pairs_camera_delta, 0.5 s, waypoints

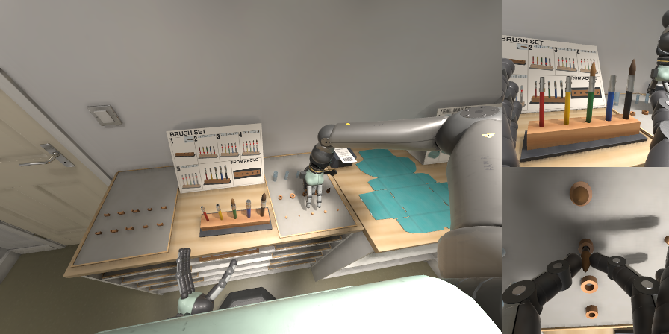R 259 105 776, 0 66 75, 14 74 -66, 5, tips 0 -12 145, 23 86 142, 0 11 147, -23 80 144. L -124 268 481, 19 -90 39, 98 15 -14, 126, tips 0 76 145, 23 -74 147, 0 -74 147, -23 -74 147. Base. Head -8 48. Camera 701, 0 -67 -74

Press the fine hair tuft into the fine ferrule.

R: position x=-35 y=-48 z=-73 grip=-5 thumb thumb_x=+0 thumb_y=+6 thumb_z=-2 index index_x=+0 index_y=+2 index_z=-1 middle middle_x=+0 middle_y=-12 middle_z=-5 ring ring_x=+0 ring_y=-1 ring_z=+1 | L: position x=+0 y=+0 z=+0 thumb thumb_x=+0 thumb_y=+0 thumb_z=+0 index index_x=+0 index_y=-1 index_z=+0 middle middle_x=+0 middle_y=+0 middle_z=+0 ring ring_x=+0 ring_y=+0 ring_z=+0 | base forward=+0 left=+0 turn_left=+0.0
